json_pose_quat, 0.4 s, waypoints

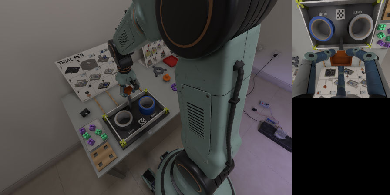R 412 -23 215, 3 0 -100, 54 84 1, 40, tips 0 -26 145, 22 11 145, -29 16 147. Base. Camera 30 163 710, 46 -38 -80, -63 -78 0
{"arm": {"position": [0.412, -0.023, 0.215], "rotation": [0.014, 0.279, 0.960, 0.003], "gripper": 0.040, "thumb": [0.000, -0.026, 0.145], "index": [0.022, 0.011, 0.145], "middle": [-0.029, 0.016, 0.147]}, "base": [0.000, 0.000, 0.000]}

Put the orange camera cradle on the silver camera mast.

{"arm": {"position": [0.411, -0.022, 0.211], "gripper": 0.025, "thumb": [0.000, -0.021, 0.144], "index": [0.014, 0.010, 0.143], "middle": [-0.015, 0.009, 0.142]}}
